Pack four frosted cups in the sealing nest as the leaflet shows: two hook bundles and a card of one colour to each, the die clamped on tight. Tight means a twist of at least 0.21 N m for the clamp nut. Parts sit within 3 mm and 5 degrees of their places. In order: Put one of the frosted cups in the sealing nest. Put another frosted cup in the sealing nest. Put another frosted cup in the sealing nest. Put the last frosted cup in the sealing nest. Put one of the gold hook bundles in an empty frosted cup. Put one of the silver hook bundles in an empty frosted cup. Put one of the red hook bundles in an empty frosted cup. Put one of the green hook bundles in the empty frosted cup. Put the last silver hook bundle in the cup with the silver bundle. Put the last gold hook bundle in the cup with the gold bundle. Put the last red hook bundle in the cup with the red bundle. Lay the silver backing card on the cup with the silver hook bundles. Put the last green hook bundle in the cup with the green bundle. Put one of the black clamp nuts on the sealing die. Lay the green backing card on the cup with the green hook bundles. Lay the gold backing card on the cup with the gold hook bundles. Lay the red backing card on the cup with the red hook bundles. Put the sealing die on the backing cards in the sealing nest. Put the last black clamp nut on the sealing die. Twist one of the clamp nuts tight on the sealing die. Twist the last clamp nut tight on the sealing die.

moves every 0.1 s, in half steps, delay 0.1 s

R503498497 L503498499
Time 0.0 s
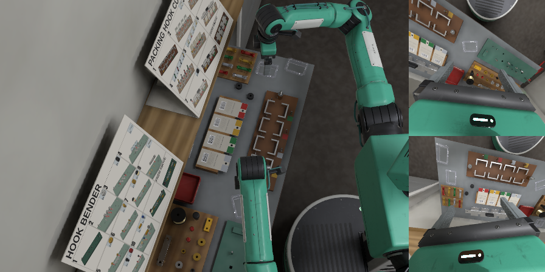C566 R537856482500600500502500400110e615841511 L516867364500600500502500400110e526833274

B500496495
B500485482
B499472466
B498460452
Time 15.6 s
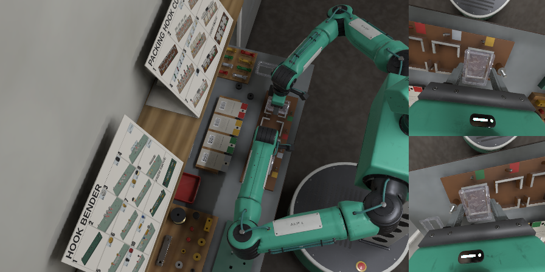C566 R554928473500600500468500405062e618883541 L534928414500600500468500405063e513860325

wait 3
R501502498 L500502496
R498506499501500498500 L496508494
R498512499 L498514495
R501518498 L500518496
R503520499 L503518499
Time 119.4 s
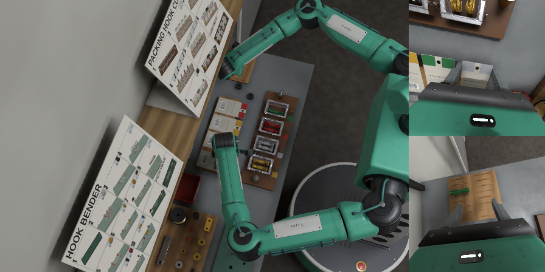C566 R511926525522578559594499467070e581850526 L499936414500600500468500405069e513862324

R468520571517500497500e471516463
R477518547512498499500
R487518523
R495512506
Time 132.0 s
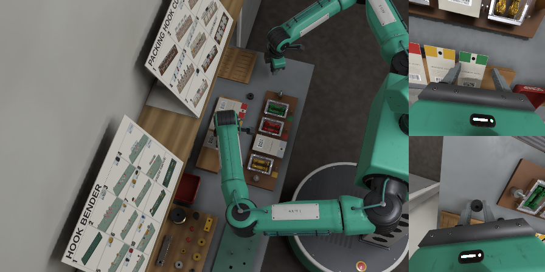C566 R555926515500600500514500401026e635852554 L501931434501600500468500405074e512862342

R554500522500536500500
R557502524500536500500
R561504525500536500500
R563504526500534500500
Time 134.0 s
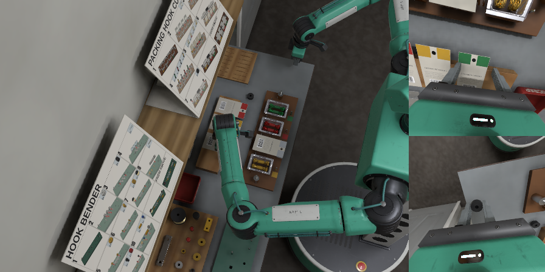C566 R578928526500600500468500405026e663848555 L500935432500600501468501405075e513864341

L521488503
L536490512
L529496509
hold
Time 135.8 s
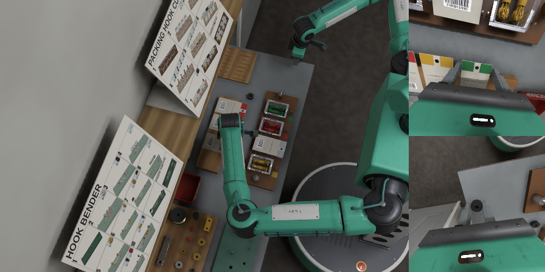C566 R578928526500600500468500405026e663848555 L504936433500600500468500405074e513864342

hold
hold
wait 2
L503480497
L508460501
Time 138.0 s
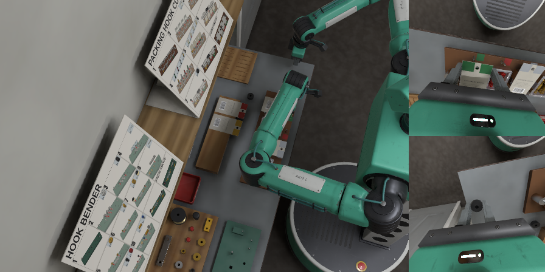C566 R578928526500600500468500405026e663848555 L566928468500600499468499405069e524865383

L511512500
L505504498
L501500498
hold
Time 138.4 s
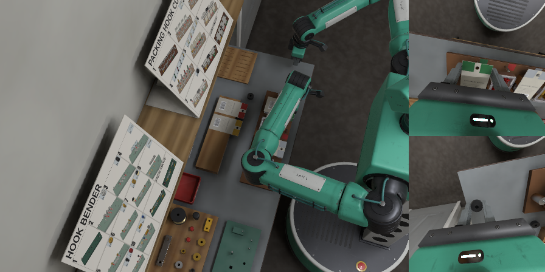C566 R578928526500600500468500405026e663848555 L567930468500600500468500405069e526867386

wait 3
L501506498502498501500
L501516498
L501518498500500500500
L500512500
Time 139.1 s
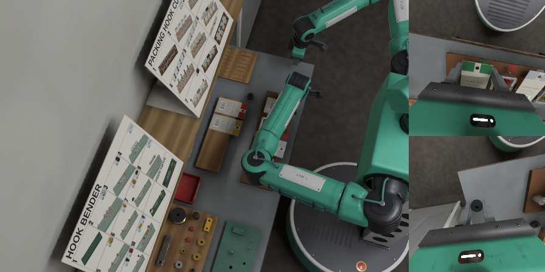C566 R578928526500600500468500405026e663848555 L567932469500600500469500405069e526868385

L501506498
hold
hold
L501498498
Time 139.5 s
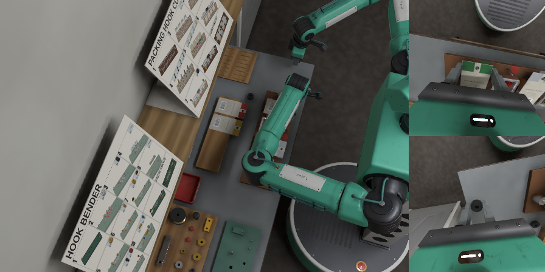C566 R578928526500600500468500405026e663848555 L567934469500600500468500405069e527869386

hold
hold
L501498498500500500514
L501498498500500500505
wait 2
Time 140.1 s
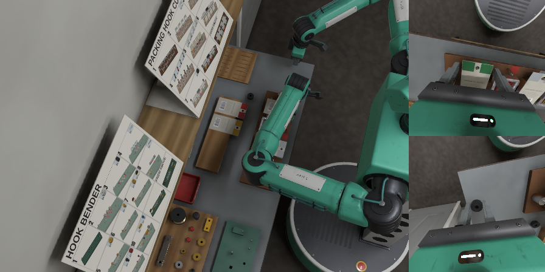C566 R578928526500600500468500405026e663848555 L567934469500600500468500405078e527869386

hold
hold
L499480497
L493460497
L469450490
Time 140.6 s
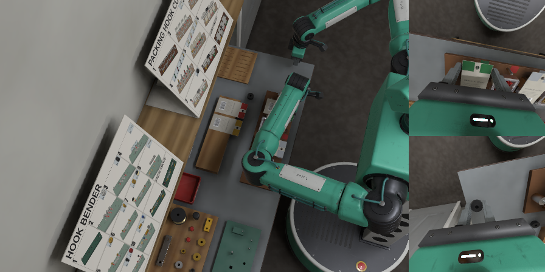C566 R578928526500600500468500405026e663848555 L567933469500600500468500405074e526868386

L441450480
L418462472
L408478469
L402490473
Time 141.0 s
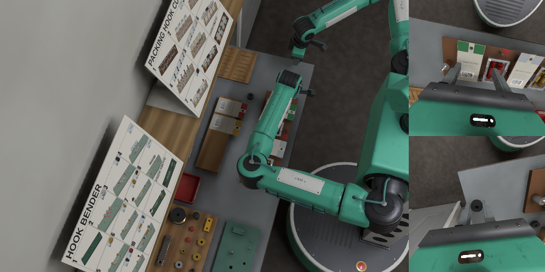C566 R578928526500600500468500405026e663848555 L555923465500600500468500405074e521862379

L401498477
L401506477
L402510473
L402516473
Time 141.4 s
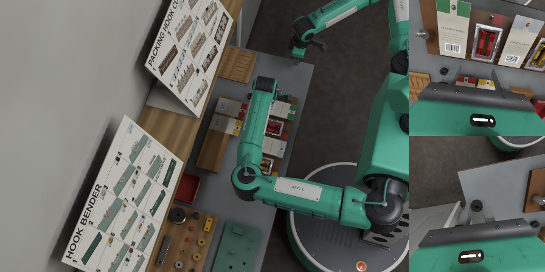C566 R578928526500600500468500405026e663848555 L533923460500600500468500405074e517859369

L404520474
L418526478
L434528481
L458524485
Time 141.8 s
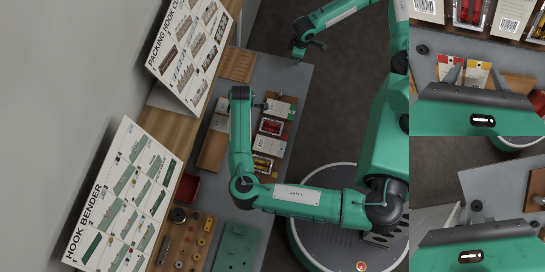C566 R578928526500600500468500405026e663848555 L513928455501600500468500405074e515860362

L478518490
L494510495
L501504498
hold
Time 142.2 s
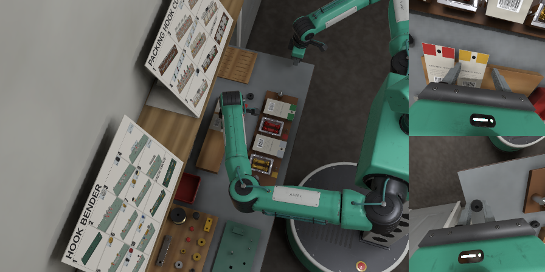C566 R578928526500600500468500405026e663848555 L507932453500600500468500405074e515862361

hold
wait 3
L503506497
L504514495500502500500
L504512495
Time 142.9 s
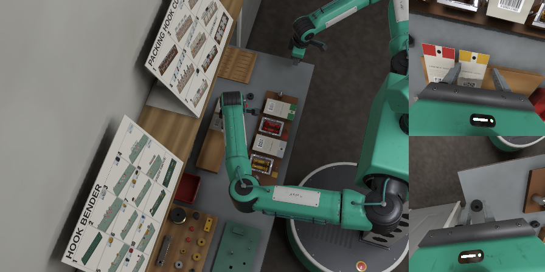C566 R578928526500600500468500405026e663848555 L507933453500600500468500405074e515863361

L503506497
L501502494
L499502488
L498502486500500500500
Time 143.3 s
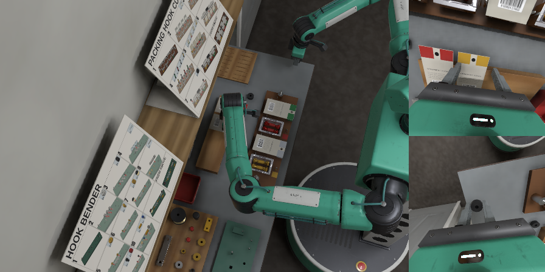C566 R578928526500600500468500405026e663848555 L507935453500600500467500405075e515864361

L498500486
L499494488
L502488495
L520486505
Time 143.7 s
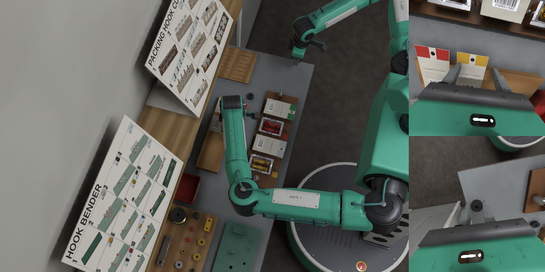C566 R578928526500600500468500405026e663848555 L507934450500600500467500405074e515863359

L536490512
L527496508
hold
hold
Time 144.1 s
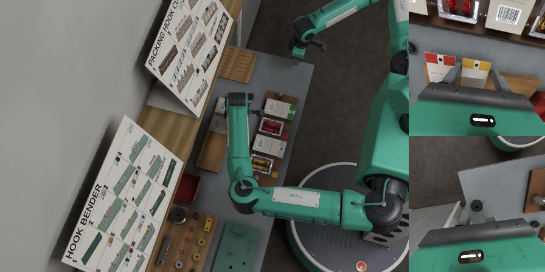C566 R578928526500600500468500405026e663848555 L511933452500600500467500405074e515863360

hold
hold
L503510499
L502518501
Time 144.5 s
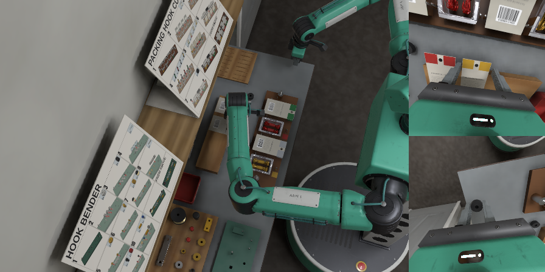C566 R578928526500600500468500405026e663848555 L511933452500600500468500405074e515863360

L502514501
hold
hold
hold
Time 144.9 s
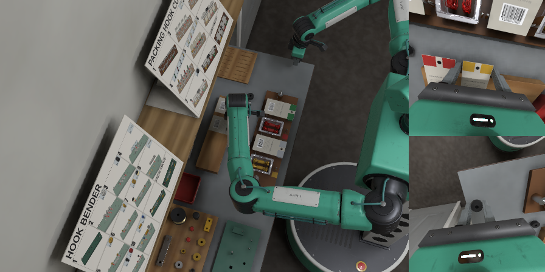C566 R578928526500600500468500405026e663848555 L512936453500600500467500405074e516864361

L500498496500500500486
hold
L501498498
hold
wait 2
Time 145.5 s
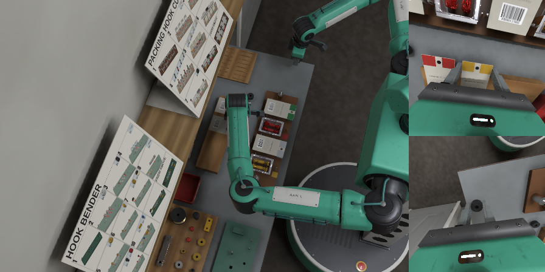C566 R578928526500600500468500405026e663848555 L512936453500600500467500405069e516864361

L506482492
L515466481
L532458458
L549462436
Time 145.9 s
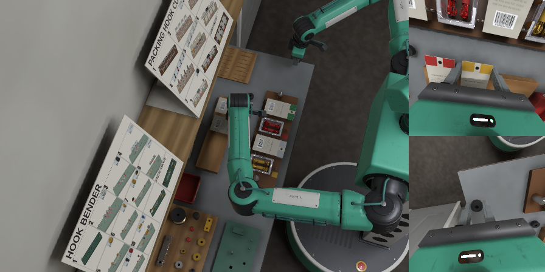C566 R578928526500600500468500405026e663848555 L514931450500600500467500405069e515862359

L559466424
L565474420e492498430
L568482419
L569490417
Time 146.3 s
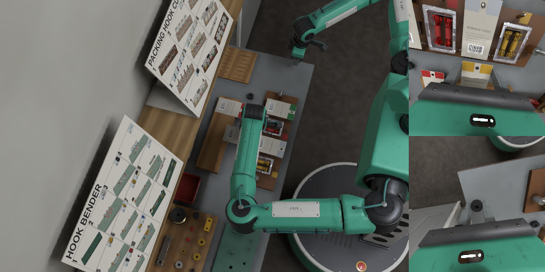C566 R578928526500600500468500405026e663848555 L527925434500600500467500405069e512860344

L569498415
L567506416
L559514424
L550522437
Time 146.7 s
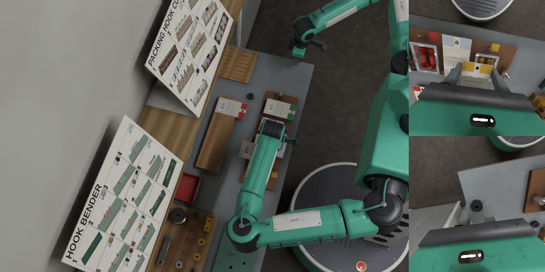C566 R578928526500600500468500405026e663848555 L541925416500600500467500405069e512861330

L534524458
L519522478
L507514490
L502506496
